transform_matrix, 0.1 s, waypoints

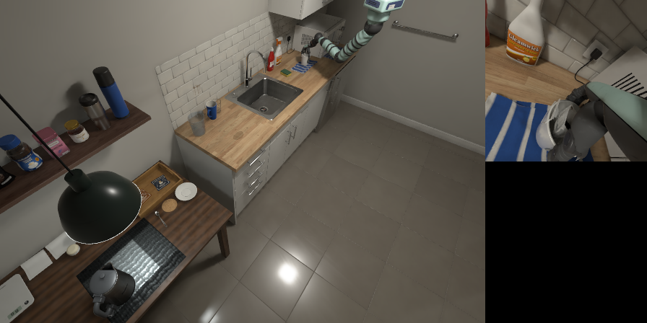R 630 -8 261, -6 0 -100, 100 5 -6, 79, tips 14 -3 125, 24 90 126, 5 93 126, -14 87 122, -36 85 110. Base. Camera -1176 1582 1397, 58 -28 -77, -44 -90 -1
matrix: -0.048 0.997 -0.057 0.630 0.999 0.048 -0.005 -0.008 -0.002 -0.057 -0.998 0.261; gripper: 0.079; thumb: 0.014 -0.003 0.125; index: 0.024 0.090 0.126; middle: 0.005 0.093 0.126; ring: -0.014 0.087 0.122; little: -0.036 0.085 0.110
base: 0.000 0.000 0.000

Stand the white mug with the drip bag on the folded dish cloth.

matrix: -0.047 0.998 -0.048 0.631 0.999 0.047 -0.002 -0.008 0.000 -0.048 -0.999 0.251; gripper: 0.064; thumb: 0.016 0.024 0.126; index: 0.023 0.070 0.125; middle: 0.005 0.082 0.125; ring: -0.015 0.083 0.122; little: -0.036 0.086 0.109
